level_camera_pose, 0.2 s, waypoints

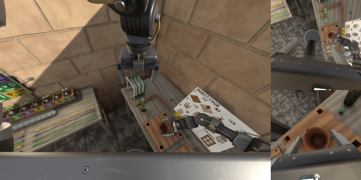R 227 760 207, -66 75 3, 4 -1 100, 100. L 9 267 261, 0 100 0, 100 0 0, 110. Base. Head 0 52. Camera 829, 0 79 62, 100 0 0
R557690302434575503504499600100 L502567315500600500600500500110 B500500500 E500500

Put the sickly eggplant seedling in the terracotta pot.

R557690302434575503504499600103
